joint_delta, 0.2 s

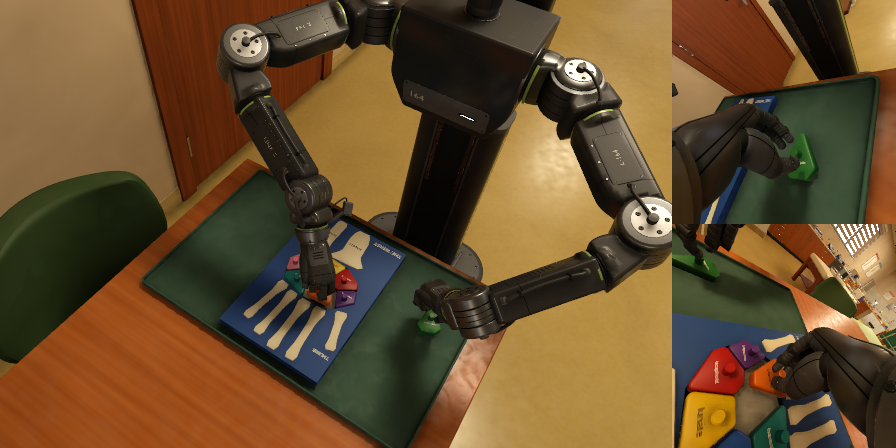R joints 92 30 -118 100 57 -31 45, 530 -26 55, 3 0 -100, 68 73 2, 4, tips 12 30 104, 20 46 105, 5 47 105, -9 36 47, -18 35 43. L joints 81 47 -103 89 123 -72 -99, 445 181 50, 0 0 -100, 64 77 0, 18, tips 13 -24 104, 20 -55 105, 5 -55 105, -8 -34 55, -18 -33 50. Torso joints 668. Base. Camera 1009 244 948, -55 -29 -78, -54 84 6

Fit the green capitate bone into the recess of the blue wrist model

R493503502503486500505496t500509497i500495498m500494498r500499501l501499501 L483494499490493512491501t500501500i500500500m500500500l500500500
